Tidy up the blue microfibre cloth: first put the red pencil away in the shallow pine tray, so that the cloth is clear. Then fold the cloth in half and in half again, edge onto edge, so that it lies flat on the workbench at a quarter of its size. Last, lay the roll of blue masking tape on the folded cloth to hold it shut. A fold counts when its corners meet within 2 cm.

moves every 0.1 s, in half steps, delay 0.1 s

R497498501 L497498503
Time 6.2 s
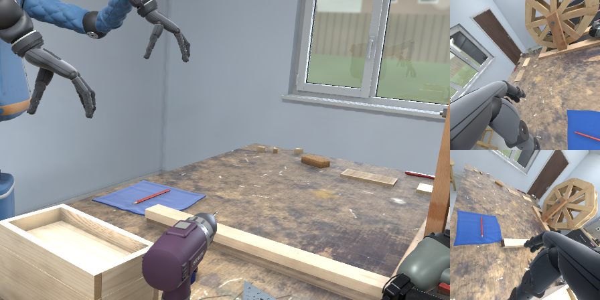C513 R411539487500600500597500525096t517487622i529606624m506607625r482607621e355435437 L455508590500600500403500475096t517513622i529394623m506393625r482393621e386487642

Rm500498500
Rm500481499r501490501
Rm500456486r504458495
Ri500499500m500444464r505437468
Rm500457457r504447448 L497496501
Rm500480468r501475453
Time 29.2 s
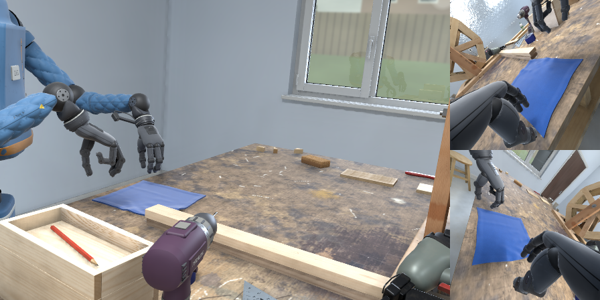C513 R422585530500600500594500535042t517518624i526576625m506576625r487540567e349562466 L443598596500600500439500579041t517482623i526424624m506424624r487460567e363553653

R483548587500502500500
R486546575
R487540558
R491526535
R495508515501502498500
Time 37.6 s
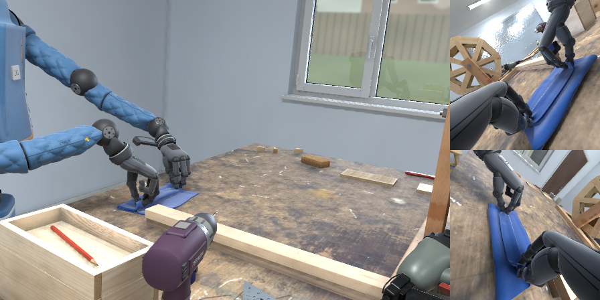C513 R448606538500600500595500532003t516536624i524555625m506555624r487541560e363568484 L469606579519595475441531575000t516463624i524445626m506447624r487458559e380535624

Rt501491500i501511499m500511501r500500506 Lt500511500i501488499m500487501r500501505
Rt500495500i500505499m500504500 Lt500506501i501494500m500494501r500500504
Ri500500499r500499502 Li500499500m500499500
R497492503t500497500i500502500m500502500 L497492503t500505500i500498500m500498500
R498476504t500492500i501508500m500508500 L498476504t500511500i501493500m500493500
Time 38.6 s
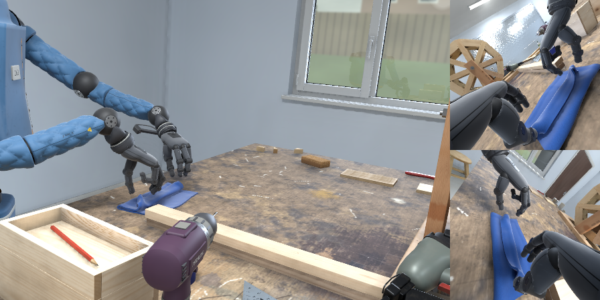C513 R448599541499600501592501540042t517518623i526576624m506576624r487540567e366567483 L468596582518596477441529576043t517484623i526424625m506424625r487459567e378539638

R494500541505464504500 L487454573509502509500
R493500545505464504500 L484462583511502509500
R493500545505464504500 L485470587513504510500
R494500543506464505500 L485478587514504513500
R494500541507464503500 L485480586515504511500
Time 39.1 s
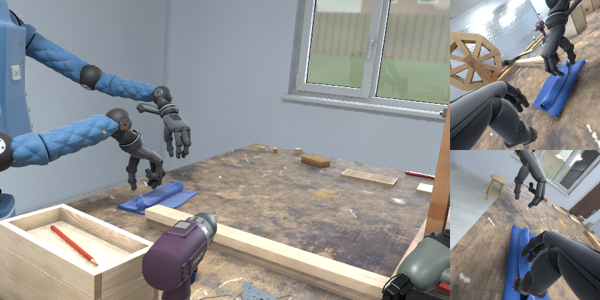C513 R447600553493600504573502569042t517517623i526576624m506576624r487540567e374564484 L465586603510599488441516579042t517483623i526424625m506424625r487459567e377534656

R494500543505464502500 L485482587515502511500
R493500539505466504500 L486484579513502510500
R495502531505468504500 L489488563509502509500
R500508520505476502500 L492490542506502505500
R506518511502488501500
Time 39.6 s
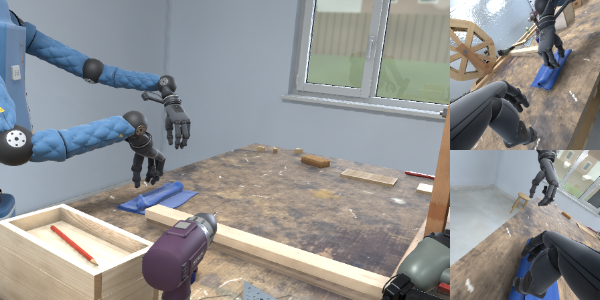C513 R446601563488599506547501588042t517517623i526576624m506576624r487540567e383561489 L461583624501600499442501582042t517483623i526424625m506424625r487459567e376528666

R512524503
R518526495500500500500
R525518487
R532504482
R536498479
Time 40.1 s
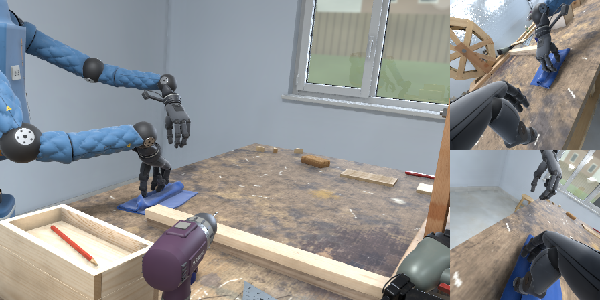C513 R451607562487599506544500590042t517517623i526576624m506576624r487540567e386560492 L461582626500600499443500582042t517483623i526424625m506424625r487459567e376527666

R538496480
R540488481
R540474481
R536464492499500497500
R532462517498500495500
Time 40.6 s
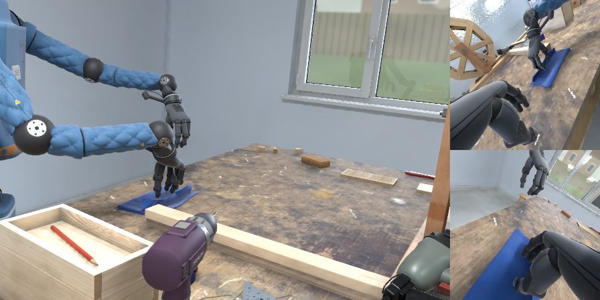C513 R463604557487599506544500590042t517517623i526576624m506576624r487540567e393555494 L461582625500600500443500582042t517483623i526424625m506424625r487459567e376527666

R525468551495500491500
R520476582493500486500 L497498503
R514484590493500486500
R511488577494500489500
R506490549497500492500
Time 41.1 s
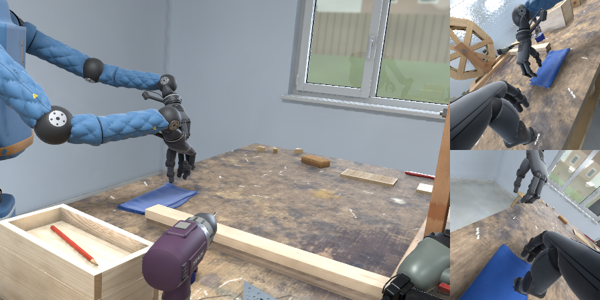C513 R469598574496600501544501590042t517517623i526576624m506576624r487540567e400551505 L461583626500600499443500582042t517483623i526424625m506424625r487459567e376528666

R500494520498500495500 L496496498
hold
hold
hold
R498520499
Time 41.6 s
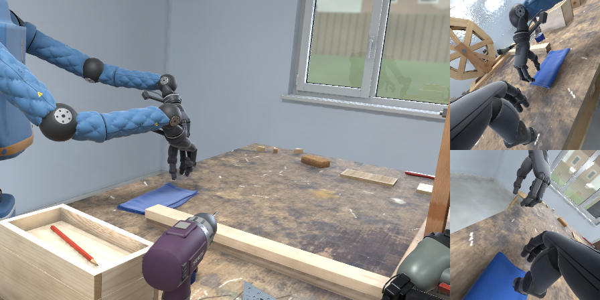C513 R470597579500600500544501590042t517517623i526576624m506576624r487540567e401550510 L461582626500600499443500582042t517483624i526424625m506424625r487459567e376528667

R497542497
R495550498
R496542498
R496524498
hold
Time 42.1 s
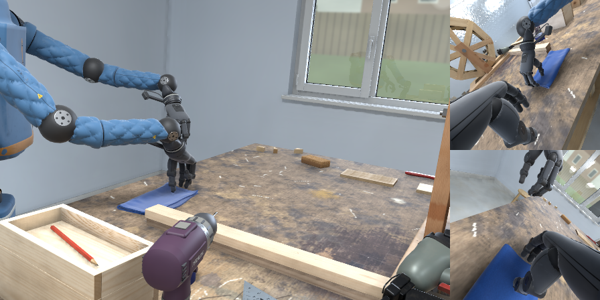C513 R470608578499600499544501590042t517517623i526576624m506576624r487540567e399551512 L461583626500600499443500582042t517483624i526424625m506424625r487459567e376528667

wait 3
Rt500500501
R498500499
R498502499
R496504498
R496506498t499500500
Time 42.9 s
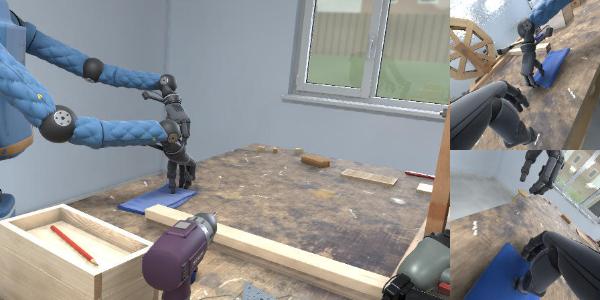C513 R470609578500600500544500590042t517518624i526576624m506576624r487540567e399551513 L461582626500600499443501582042t517483624i526424625m506424625r487459567e376528667

R496508498t500506499i500496500m500495500
R495506496
R494506493t500505500m500495500
R494506493t500499500i500496500m500495500
R494506493m500495500
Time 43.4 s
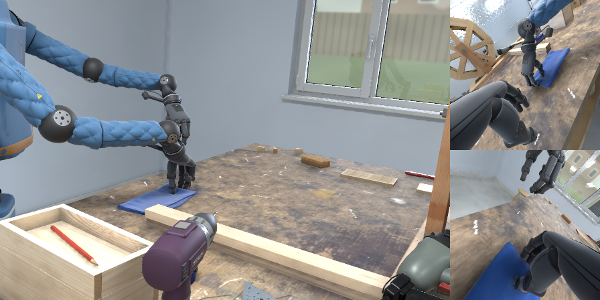C513 R470609578500600499544501590036t517520623i526573624m506572624r487540567e399552513 L461582626500600499443501582042t517483624i526424625m506424625r487459567e376528666

R493508492i500496500m500495500
R493506490i500497500m500495500
R492506490i500497500m500495500
R492508490i500497500m500495500
R493508490i500497501m500495500
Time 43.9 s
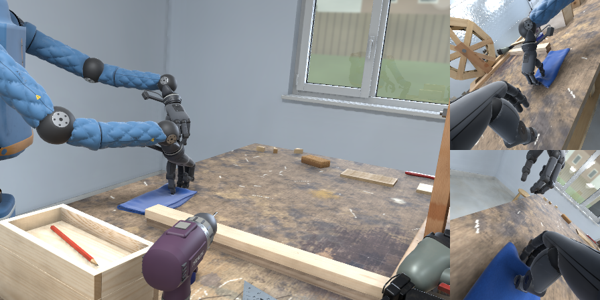C513 R469609577500600500544500590028t517522623i525568624m506564625r487540567e398552511 L461582626500600499443501582042t517483624i526424625m506424625r487459567e376528666

R493508490i500497501m500495500
R492508488i500496500m500495500
R492508488i499494500m500495500
R492508490i499494500m500495500
R492510490i499494500m500495500
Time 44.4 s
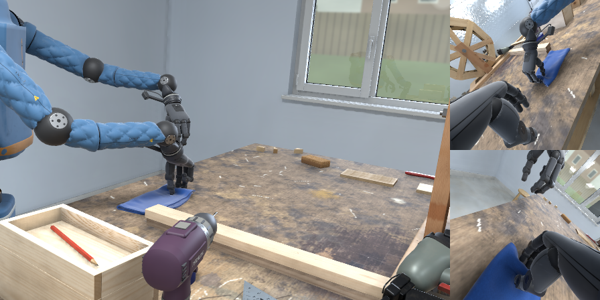C513 R469609576500600500544500590021t517522623i525563625m506557625r487540567e398553510 L461582626500600499443501582042t517483624i526424625m506424625r487459567e376528666

R492510490i499493500m500494500
R493510490i499493500m500494500
Ri499493500m500494500
R495510491i499492498m500496499
Rt501512499i499492497m500494497r500500499
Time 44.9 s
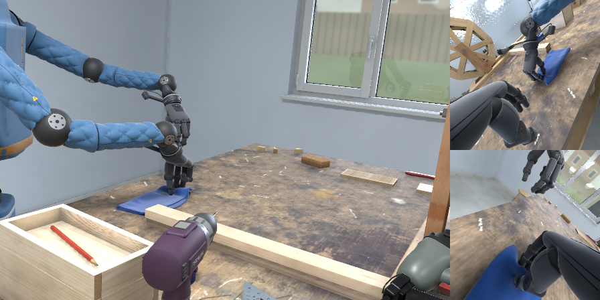C513 R468609575500600500544500590014t517522623i524554626m506550626r487540567e397553509 L461582626500600499443501582042t517483624i526424625m506424625r487459567e376528666

Rt502524495i499489495m500490493r500500497
R492500488503500499500t503533490i499487494m500486491
R490484484508500497500t503532490i499488495r500500497
R490470482511500496500r500500497
R490460484511500494500t503530490i499487494m500489494r500500497
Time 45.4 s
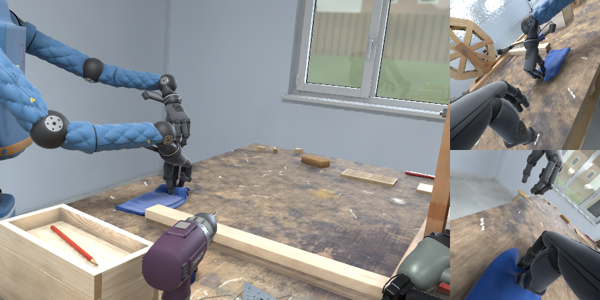C513 R468608573501600502544498590003t517526623i523546623m506545623r487540564e396554506 L461583626500600499443500582042t517483623i526424625m506424625r487459567e376528666

R492468490t503530489r500500497
R496484494503498499500t503530489r500500497
Rt503531489
Rr500501497
hold
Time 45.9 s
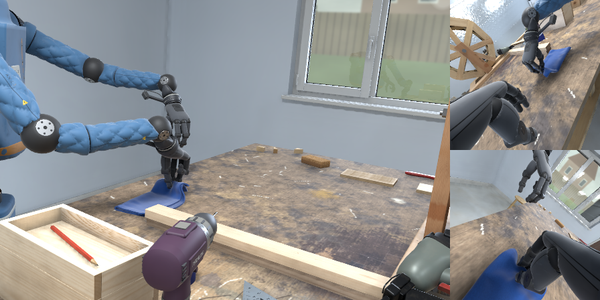C513 R467602571503600507543492590003t517527623i523547624m506546624r487540559e394556501 L461582626500600500443500582042t517483624i526424625m506424625r487459567e376528667

R494492495503500497500
R488480483511500494500r500501499
R482470468519500491500m500488492
R479464455528498486500r500501499
R475466449531496485500
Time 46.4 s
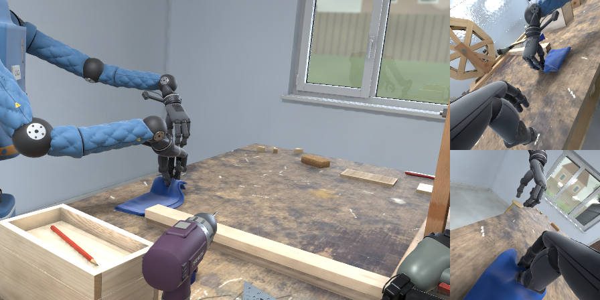C513 R465599567507599515543483589003t517528623i524547624m506546624r487542557e390558495 L461582626500600499443501582042t517483624i526424625m506424625r487459567e376528667

R472474446533498486500
R472484446533498486500
R472494446533496486500
R473504448533496486500
R474514451533498486500
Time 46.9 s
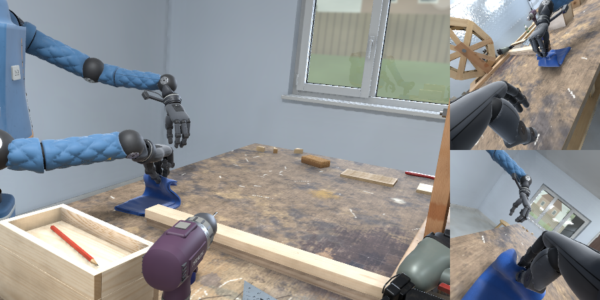C513 R458593554519588544536452580002t517529623i524548624m506546624r486542556e374562480 L461582626500600499443500582042t517483624i526424625m506424625r487459567e376528666

R476520456529498489500
R482524463525498489500
R486526472519500491500
R486526478516500494500
R490518484511498494500
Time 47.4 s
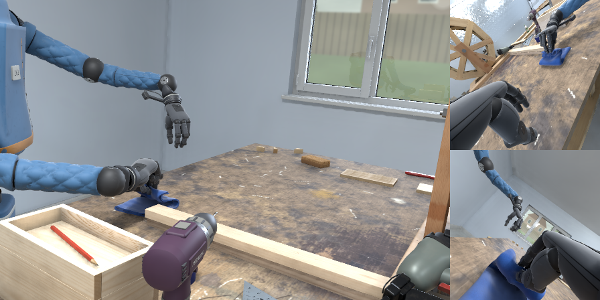C513 R453598543527571565528430565002t517529623i524548624m506547624r486542556e363567482 L461582626500600500443500582042t517483624i526424625m506424625r487459567e376528666

R494508493
hold
R497498501500500500500
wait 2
Rt503528490i499487494m500489493
Rt502518495i500497498m500498496r500499504
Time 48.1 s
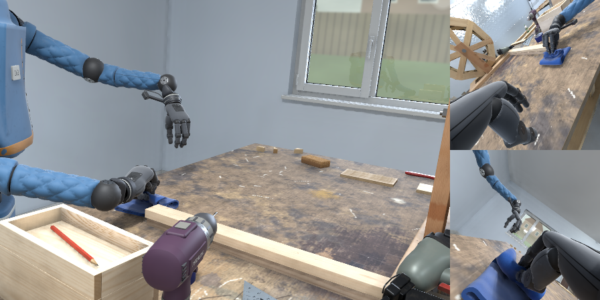C513 R452601541528567569526426562002t517529623i524548624m506547624r486542556e363568484 L461582626500600500443500582042t517483623i526424625m506424625r487459567e376527666

Rt501506499i501510500m500512500r500499505
Rt500498501i501514501m500517501r500497507
Ri501514500m500515500r500498507
Rt499495501i501511499m500511500r500499505
Rt500498500i500505499m500503499r500501503
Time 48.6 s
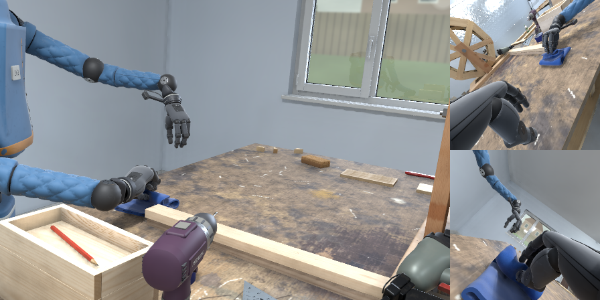C513 R452601541528567569526426562019t517529624i525564625m506564625r487539565e363568484 L461582626500600500443500582042t517483623i526424625m506424625r487459567e376528666

Ri500501500
R494494493t500499500i500500501m500501500
R487490476m500501500
R480484462
R477480459t500499500
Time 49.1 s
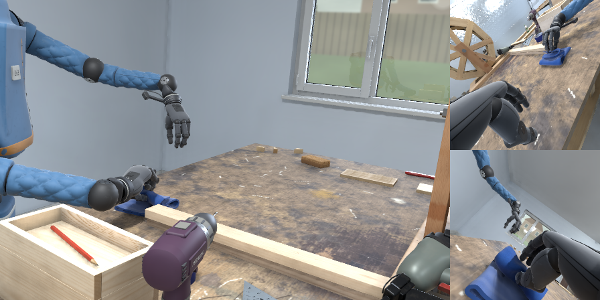C513 R450600537528567568526426562024t517527624i525567625m506567624r487540567e361568482 L461583626500600499443500582042t517483624i526424625m506424625r487459567e376528666

R480474462497500503500
R483466470486502507500
R487458475476504509500t500496500i500504500m500503501
R495454473475506513500t500491500i501509500m500509501
R504458467478512514500t500486500i501514500m500514500
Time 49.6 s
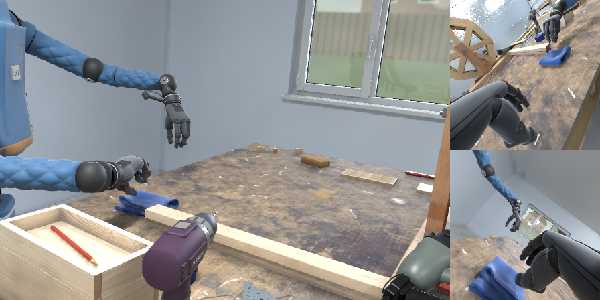C513 R446592528526577559531436570028t517525624i525569625m506569625r487540567e355564470 L461582626500600500443500582042t517483624i526424625m506424625r487459567e376528666

R514468456487522514500t500483500i502517500m500517500e496466450
R521478444495530511500t500482500i502518500m500518500e491472463
R525486435498530510500t500481500i502517500m500518500
R526490437497530512500t501485500i502517499m500518500
R520496450494532513500t500485498i501513498m500515499
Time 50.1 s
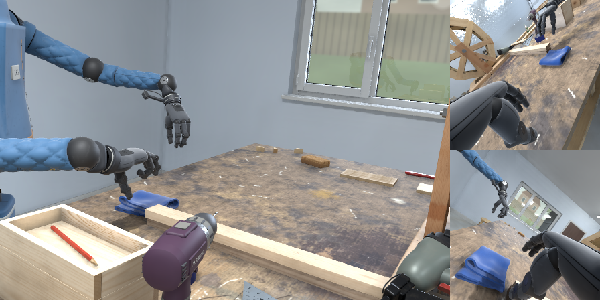C513 R452586512527585545555448565080t516499624i528595625m506595625r487540567e354555458 L461582626500600500443500582042t517483624i526424625m506424625r487459567e376527666

R518494460495532511500i501508498
R516496461495532511500t500494498
R517494457495532511500
R521496454495534511500
R522496451497534512500
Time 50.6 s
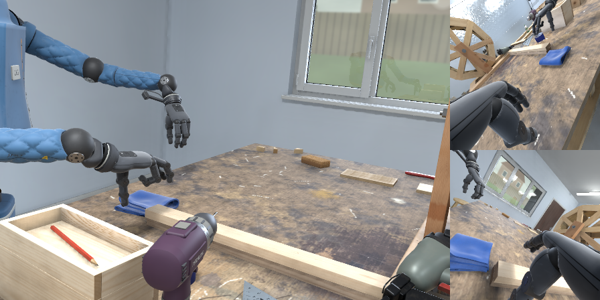C513 R458585499529590532578458547096t517487622i529604624m506607624r487540567e352549451 L461582625500600500443500582042t517483624i526424625m506424625r487459567e376527666

R524494447496532514500
R525494445494532513500
R524496447495534511500
R521496448495534511500
R523496449494534513500
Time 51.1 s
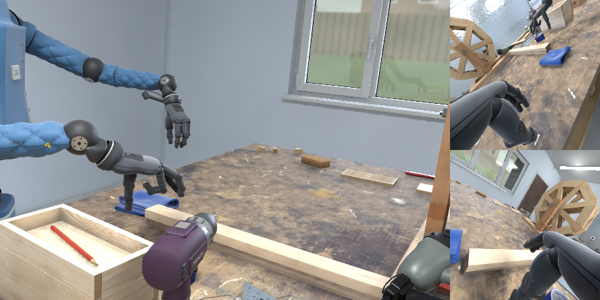C513 R465585484526594520593470520096t517487622i529604624m506607624r487540567e354549451 L461582625500600500443500582042t517483624i526424625m506424625r487459567e376527666

R522498451494534513500
R521496453495532511500
R519496458497532512500
R517496462494534513500
R519500458494532513500
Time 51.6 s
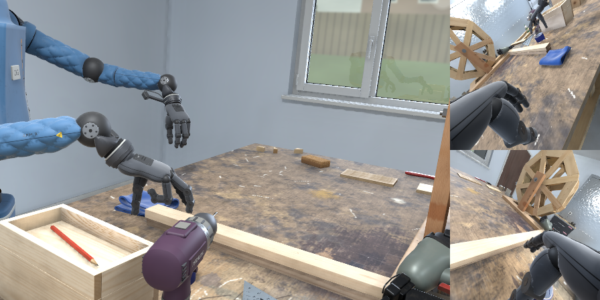C513 R471586470519598509598482490096t517487622i529604624m506607624r487540567e361552456 L461582625500600500443500582042t517483624i526424625m506424625r487459567e376527666

R525502445495530511500
R530506434495530511500
R529512436495530511500
R525514445495530511500
R519510458496524509500
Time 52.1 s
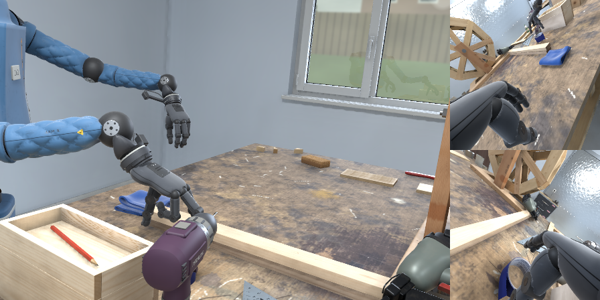C513 R479589454509600501592492462096t517487622i529604624m506607624r487540567e372550460 L461582625500600500443500582042t517483624i526424625m506424625r487459567e376527666

R512504473496516505500
R503500488497508503500
hold
hold
hold
hold
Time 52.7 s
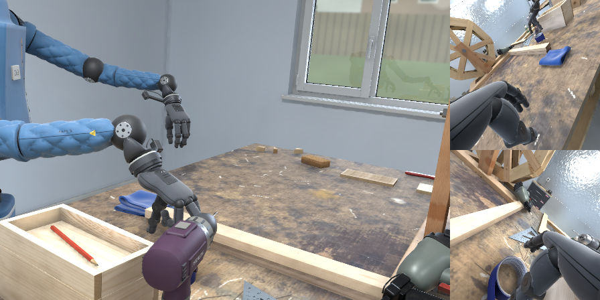C513 R481590448504600498588495453096t517487622i529604624m506607624r487540567e379549463 L461582626500600500443500582042t517483624i526424625m506424625r487459567e376527666

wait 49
R497500501
R497516501
R497532501
R497542503
R497544503
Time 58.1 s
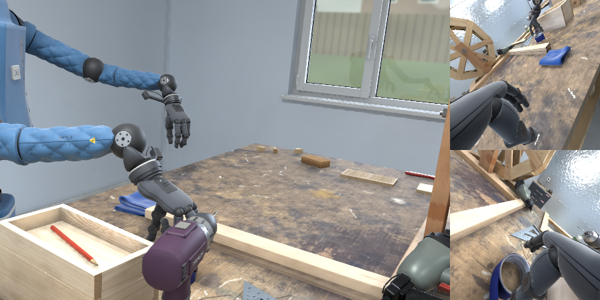C513 R481596448504600498588495453096t517487622i529604624m506607624r487540567e379550464 L461582625500600500443500582042t517483623i526424625m506424625r487459567e376527666

R497540503
R497532501
R497518501
hold
hold
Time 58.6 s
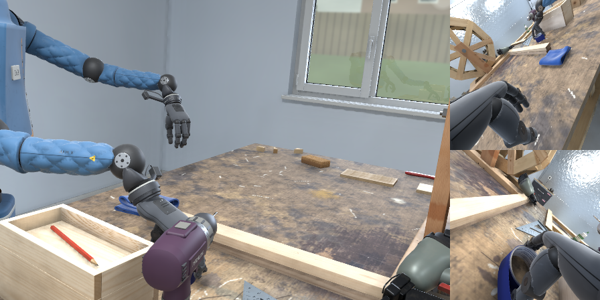C513 R481605448504600498588495453096t517487622i529605624m506607624r487540567e379552467 L461582625500600500443500582042t517483623i526424625m506424625r487459567e376527666

Rt500509502i500497501m500496500
Rt500515502i499492501m500491500
Rt500518501i499489500m500487500
Rt500505501i500503499m500487500
Rt500498500m500487500
Rt500506501i500501501m500499501
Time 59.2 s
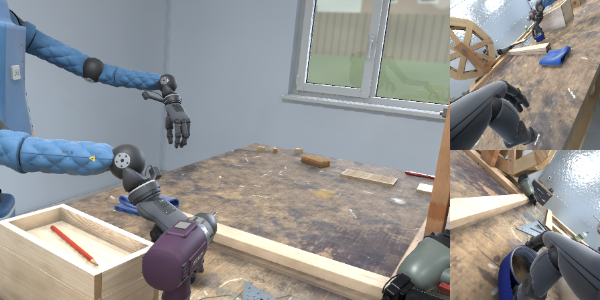C513 R481605448504600498588495453081t517499623i528598625m506595624r487540567e379552467 L461582625500600500443500582042t517483624i526424625m506424625r487459567e376527666

Rt500516501i500493502m500499500r500500497
Rt501524501i499490503m500498500
Rt501519501m500494500r500500497
Rm500494500r500500497
Rr500500497
